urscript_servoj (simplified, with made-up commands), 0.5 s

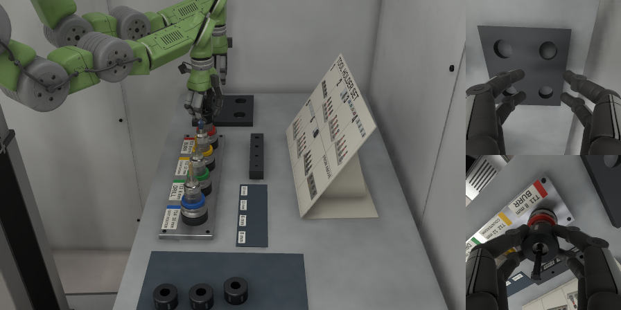R joints -50 33 42 16 36 -110 35, 450 248 125, 0 1 -100, 63 77 1, 28, tips 20 -25 145, 18 19 146, -18 19 146, -18 -27 146. L joints 39 13 57 27 138 121 6, 484 523 118, -1 0 -100, 5 100 0, 51, tips 18 34 147, 18 -34 147, -18 -34 147, -18 34 146. Torso joints 817. Base. Camera 532 -1003 812, 0 83 -55, 100 -1 -3
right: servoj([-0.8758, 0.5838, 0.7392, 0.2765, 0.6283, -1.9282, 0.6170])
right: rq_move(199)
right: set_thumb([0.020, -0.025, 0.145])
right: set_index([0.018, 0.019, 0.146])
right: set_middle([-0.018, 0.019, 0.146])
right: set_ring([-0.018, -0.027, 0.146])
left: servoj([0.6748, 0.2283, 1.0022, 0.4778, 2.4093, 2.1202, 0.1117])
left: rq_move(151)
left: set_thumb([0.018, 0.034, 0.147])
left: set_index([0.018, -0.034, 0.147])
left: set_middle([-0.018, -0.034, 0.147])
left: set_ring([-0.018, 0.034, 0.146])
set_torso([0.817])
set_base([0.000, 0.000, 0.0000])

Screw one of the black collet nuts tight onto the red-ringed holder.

right: servoj([-0.8766, 0.5822, 0.7520, 0.2626, 0.6328, -1.9414, 1.8285])
right: rq_move(228)
right: set_thumb([0.018, 0.000, 0.135])
right: set_index([0.018, -0.018, 0.125])
right: set_middle([-0.018, -0.018, 0.125])
right: set_ring([-0.018, 0.011, 0.129])
left: servoj([0.6758, 0.2241, 1.0094, 0.4784, 2.4063, 2.1256, 0.1076])
left: set_ring([-0.018, 0.034, 0.147])
set_torso([0.815])
set_base([0.000, 0.000, 0.0001])
